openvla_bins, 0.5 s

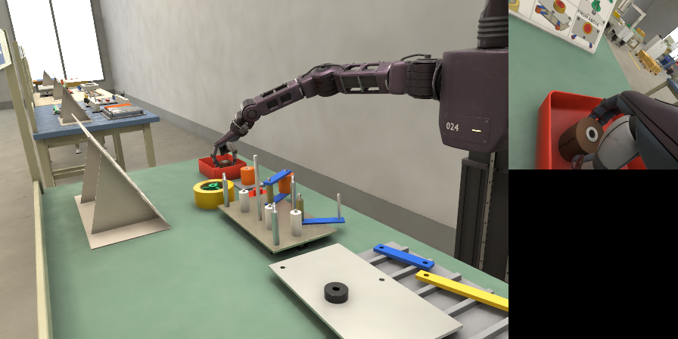R -98 -21 1404, 6 96 28, -98 0 22, 43, tips 13 11 104, 20 67 105, 5 65 105, -8 35 47, -18 35 42. Base. Camera 445, -7 -95 -30

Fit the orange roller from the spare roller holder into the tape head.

140 110 102 127 85 115 212 128 123 128 128 134 128 128 136 128 128 127 132 128 127 133 128 128 128
